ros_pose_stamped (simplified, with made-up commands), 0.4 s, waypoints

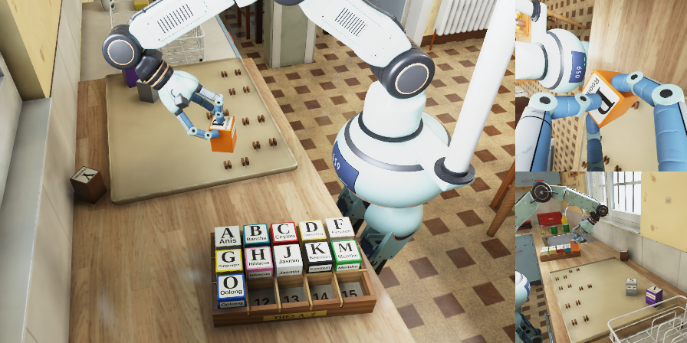R 445 13 195, -67 24 -71, 62 -34 -70, 30, tips 0 -8 137, 30 4 144, -30 4 144. Base. Camera 577 780 764, -21 -70 -68, -96 28 0
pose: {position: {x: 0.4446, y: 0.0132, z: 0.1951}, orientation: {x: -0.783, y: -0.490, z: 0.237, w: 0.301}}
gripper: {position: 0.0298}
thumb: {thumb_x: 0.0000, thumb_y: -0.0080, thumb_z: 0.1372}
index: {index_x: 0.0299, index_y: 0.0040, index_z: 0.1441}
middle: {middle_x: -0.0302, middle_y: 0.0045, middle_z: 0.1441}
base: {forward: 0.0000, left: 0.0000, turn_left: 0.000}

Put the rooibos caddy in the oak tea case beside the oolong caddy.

pose: {position: {x: 0.4472, y: 0.1403, z: 0.1970}, orientation: {x: -0.886, y: -0.234, z: 0.150, w: 0.372}}
gripper: {position: 0.0149}
thumb: {thumb_x: 0.0000, thumb_y: -0.0074, thumb_z: 0.1371}
index: {index_x: -0.0070, index_y: -0.0011, index_z: 0.1261}
middle: {middle_x: 0.0068, middle_y: -0.0006, middle_z: 0.1261}
base: {forward: 0.0000, left: -0.0002, turn_left: 0.000}
